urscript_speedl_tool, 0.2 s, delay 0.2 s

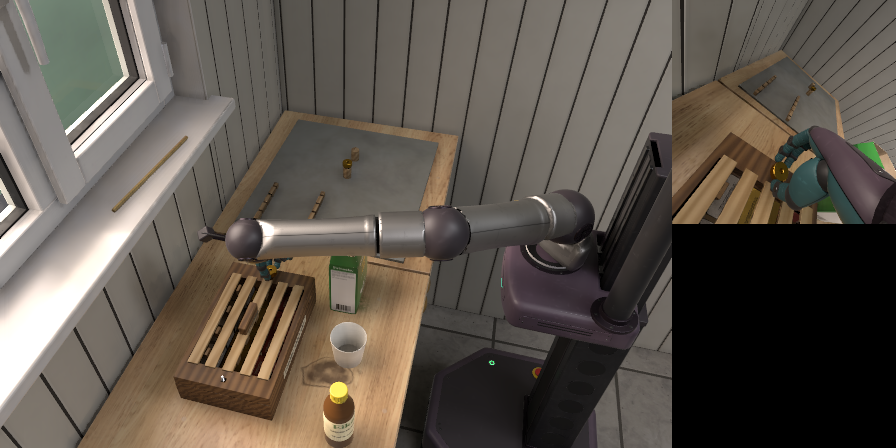R -150 947 850, 0 100 0, 26 0 96, 23, tips 15 28 124, 25 66 126, 6 66 126, -10 43 56, -22 42 51. Base. Camera 1052, 0 69 72, 100 1 0

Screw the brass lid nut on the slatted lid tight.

speedl(in_tool([0.002, 0.000, -0.009, 0.00, -0.01, -2.00]), a=5)
rq_move(112)
set_thumb([0.000, -0.010, 0.000])
set_index([-0.005, 0.007, -0.002])
set_middle([0.000, 0.012, 0.000])
set_ring([0.000, -0.001, 0.017])
set_little([0.000, 0.000, 0.008])
set_base([0.000, 0.000, 0.00])
